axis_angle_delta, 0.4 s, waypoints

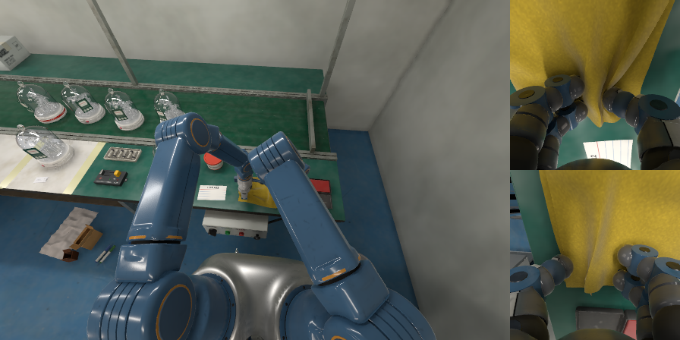R 471 -104 24, -3 -1 -100, 100 0 -3, 40, tips 0 -33 115, 15 31 117, -16 30 117. L 494 94 24, 0 -1 -100, -100 -1 0, 15, tips 0 19 112, 15 -19 114, -15 -18 115. Camera 51 7 850, 56 6 -83, 10 -99 0

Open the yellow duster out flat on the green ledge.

right position: 0.0 0.0 0.0; rotation: 0.46 0.85 0.26 0.1; gripper: 4.1; thumb: 0.0 0.1 0.0; index: 0.0 0.0 0.0; middle: 0.0 0.0 -0.1
left position: 0.2 0.0 0.1; rotation: 0.04 -1.00 0.07 0.7; gripper: 1.0; thumb: 0.0 -0.3 0.0; index: 0.0 0.2 0.0; middle: 0.0 0.2 0.0
